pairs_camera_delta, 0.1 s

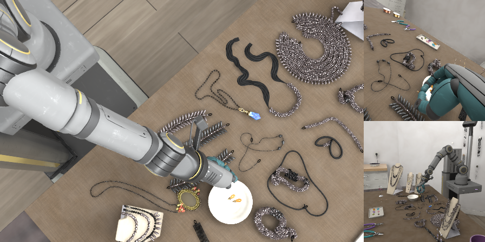R 93 101 901, 21 -10 97, 74 67 -9, 0, tips 15 31 90, 16 44 92, 6 37 56. Camera 974, 0 -15 -99

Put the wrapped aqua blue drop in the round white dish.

position x=+13 y=+67 z=+9 rotation rx=-2.2 ry=-0.3 rz=+8.3 thumb thumb_x=+1 thumb_y=+4 thumb_z=-2 index index_x=+1 index_y=-3 index_z=-2 middle middle_x=+0 middle_y=+0 middle_z=-1
